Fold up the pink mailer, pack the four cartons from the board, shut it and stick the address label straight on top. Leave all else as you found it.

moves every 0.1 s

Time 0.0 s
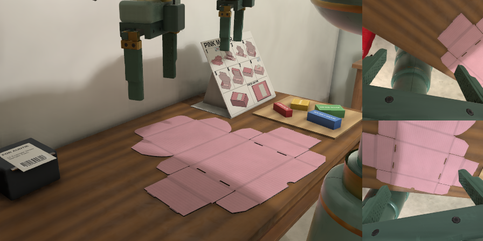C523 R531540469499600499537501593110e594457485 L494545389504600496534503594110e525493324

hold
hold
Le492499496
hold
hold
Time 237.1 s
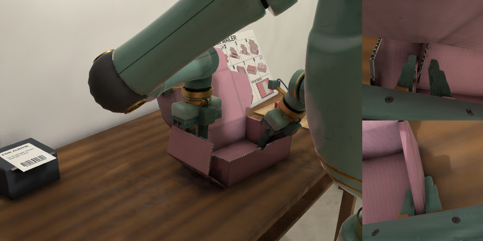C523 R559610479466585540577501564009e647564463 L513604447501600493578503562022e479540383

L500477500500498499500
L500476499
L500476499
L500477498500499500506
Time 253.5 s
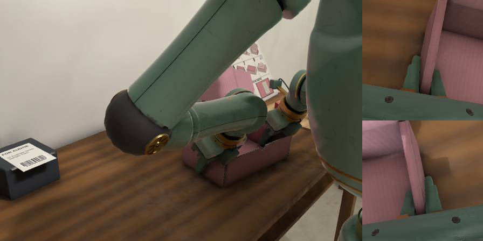C523 R559609479465584542578501563009e647564463 L515614445466586538576501565010e487549367

R499508501 L493511505507499507500
R499507501
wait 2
L493510505
hold
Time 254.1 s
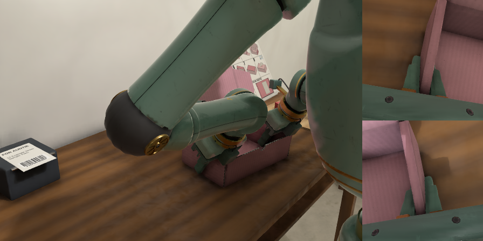C523 R559609479466584542578501563009e647564463 L515614445466586538576501565010e487549367

hold
L493510505507499507495
hold
L494511505506499505514
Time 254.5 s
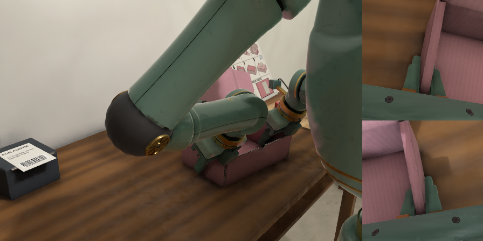C523 R559610479466585541578501563009e647564463 L515614446465586538576502565014e488550367

hold
L495511503506499505486
hold
R498506501
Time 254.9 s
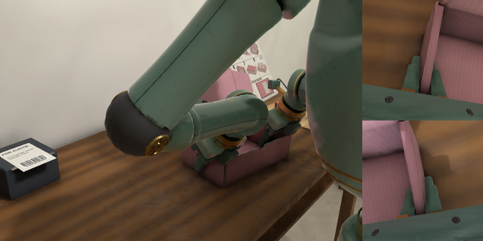C523 R559610479467586540578501563009e647564463 L515613446464584540576501565011e488550367

hold
hold
L496512502
hold
L496511502
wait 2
L496506502504499504520
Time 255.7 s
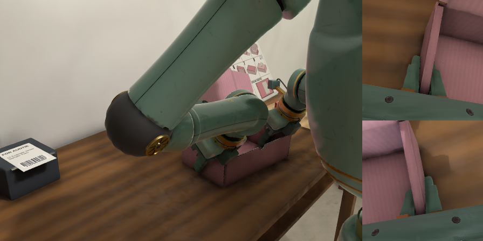C523 R559610479467586540578501563009e647564463 L515613446464584540576501565011e488550366

L496500501
L498490500504501503500
L501480498504503502500
R499505501 L502473497504505500500
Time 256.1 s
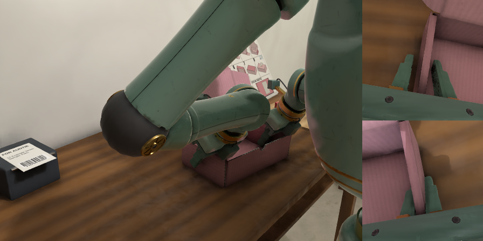C523 R559610479466585540577501564009e647564463 L515607445464582544577500563031e487549365

L502473497504507498496
L499476498504509497500e480477491
L498479498504511496496
R499507501 L496481499504513495500
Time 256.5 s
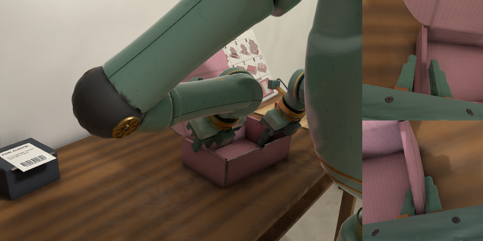C523 R559610479466585540577501564009e647564463 L515597444475581553585493552023e479540360

L495482499504515494496
L492485498504516494500
L488488499504516494495
L485491499504515493500
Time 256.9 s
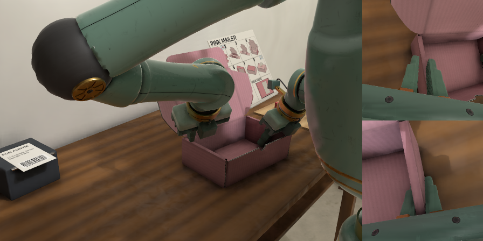C523 R558610479466585540577501564009e647564463 L512591443494579560594483531014e472525354

R500506502 L482494498504515493496
L479496498504516494500
L478497498504516494500
L481497498504513494500
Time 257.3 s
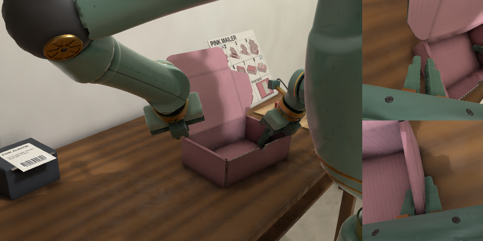C523 R558610479466585540577501564009e647564463 L504589441515576564596473509009e469511348

L485497499503510495500
L489498499502509496500
L488498500503507498503
L491498501502503499503
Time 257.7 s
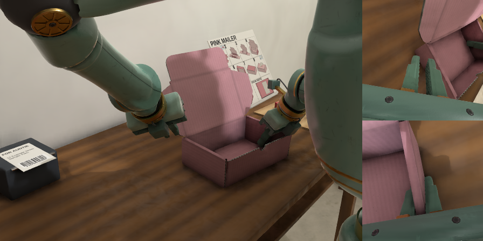C523 R558610479466585540577501564009e647564463 L499588441526572565595469497012e467505348

L497500501501501500496e502501498
Le503506496
Le503507494
hold
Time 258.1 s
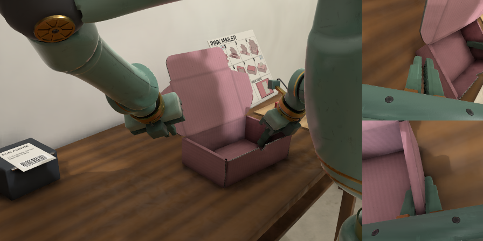C523 R558610479466585540577501564009e647564463 L499588441526572565595469497006e468506347

Le503506495
Le504508494
Le505508493
Le504508494
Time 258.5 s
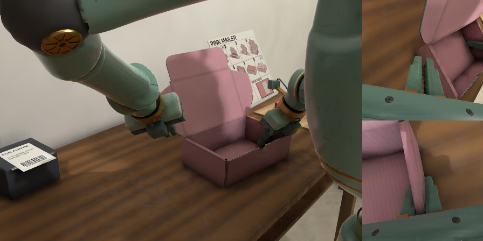C523 R558610479466585540577501564009e647564463 L499588441526572565595469497006e469509345

Le504508494
Le505509494
Le506510493
L500500500e507512492
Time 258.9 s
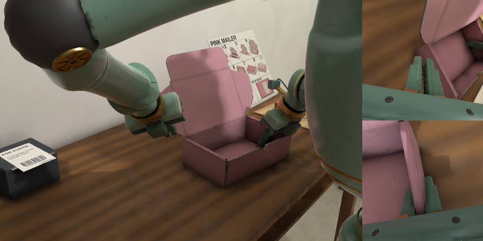C523 R558610479466585540577501564009e647564463 L499588441526572565595469497006e471513342

Le508514492
Le510516491
L498501500500501499494e510516492
L490500500501507497500e506510497
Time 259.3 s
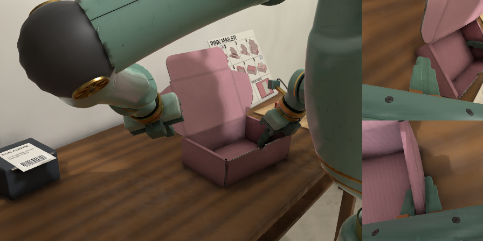C523 R558610479466585540577501564009e647564463 L498588441528572564594468495000e475519338

L484498502503512496500e502509503
L483496506504514494500e503515508
L486497509504515493500
L488496511505516494500
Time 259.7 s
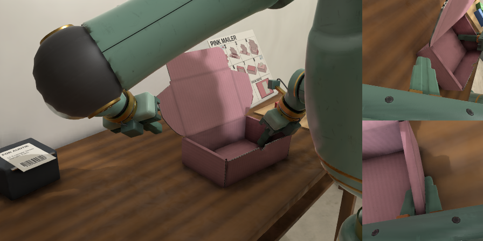C523 R558610479466585540577501564009e647563463 L491587442547565560588461474000e477525342

L489498512505515494500
L489498513504515494500
L490498514504515494500
L489498514504515494500
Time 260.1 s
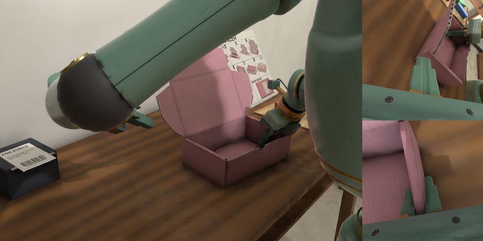C523 R558610479466585540577501564009e647563463 L487585447564556552576456453000e477535354

L490499513504515494500
L492498512504514495500
L495497511503512496500
L497498507501507498500
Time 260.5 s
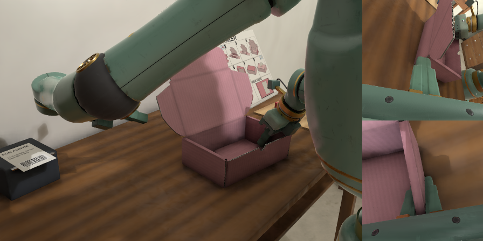C523 R558610479466585540577501564009e647563463 L483584452577548542563454437000e477538372

hold
R500505501
L500500500500500500500
hold
